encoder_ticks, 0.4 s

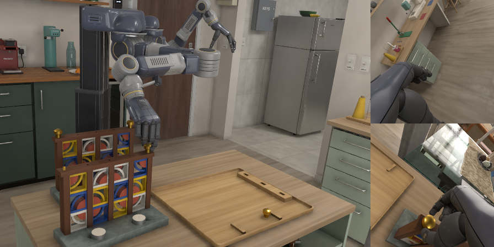R joints 20 87 95 118 -48 -89 -94, 229 -549 229, 1 0 -100, 70 -71 0, 15, tips 16 26 124, 15 69 126, 7 44 77, -10 40 68, -21 39 61. L joints 70 82 -36 100 74 -110 16, 430 383 444, 0 0 -100, -100 0 0, 96, tips 15 12 123, 21 -106 124, 4 -106 125, -13 -107 122, -28 -104 102. Torso joints 615. Base. Camera 402 -1561 604, -6 96 -28, 99 9 7
2271,3038,3133,3387,1505,1035,984,15,16,26,124,15,69,126,7,44,77,-10,40,68,-21,39,61,2850,2980,1643,3189,2894,797,2226,96,15,12,123,21,-106,124,4,-106,125,-13,-107,122,-28,-104,102,615,0,0,2048

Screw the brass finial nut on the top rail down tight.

2271,3038,3132,3387,1505,1035,984,4,-1,35,124,31,61,126,7,44,77,-10,40,69,-21,39,61,2850,2980,1643,3188,2894,797,2226,96,15,12,123,21,-106,124,4,-106,125,-13,-107,122,-28,-104,102,615,0,0,2048
